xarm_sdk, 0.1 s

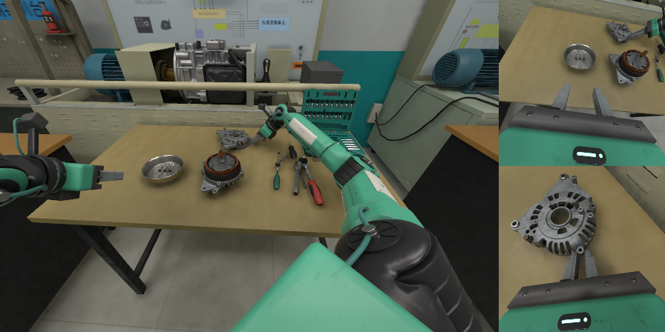R 708 -614 16, 58 31 -75, 46 -89 -1, 13. L 602 -36 192, 52 -56 -64, -74 -67 -1, 44. Camera 119 -59 490, 59 -52 -62, -67 -75 0
right.set_servo_cartesian([708.0, -613.5, 15.7, -179.4, -41.3, 26.8])
right.set_gripper_position(104)
left.set_servo_cartesian([601.7, -36.0, 192.4, -179.2, -49.9, -48.5])
left.set_gripper_position(343)

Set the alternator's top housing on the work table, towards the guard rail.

right.set_servo_cartesian([707.6, -617.1, 14.4, -179.4, -41.3, 26.0])
right.set_gripper_position(0)
left.set_servo_cartesian([580.5, 9.1, 194.5, -179.2, -49.9, -45.0])
